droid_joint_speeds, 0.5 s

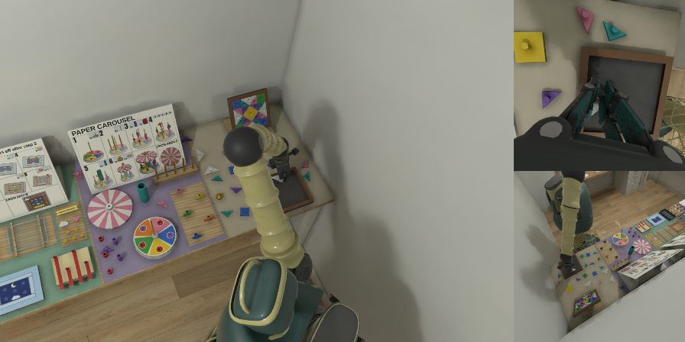R joints 149 6 -62 132 21 -26 60, 293 -652 866, -19 -17 -97, -67 74 0, 10. Torso joints 480. Base. Camera 63 311 2452, 18 -49 -85, -87 -49 10

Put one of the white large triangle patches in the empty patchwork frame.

[-0.01, 0.02, 0.01, -0.02, 0.00, 0.01, -0.01, 1.00, 0.000, 0.000, 0.000, 0.000]
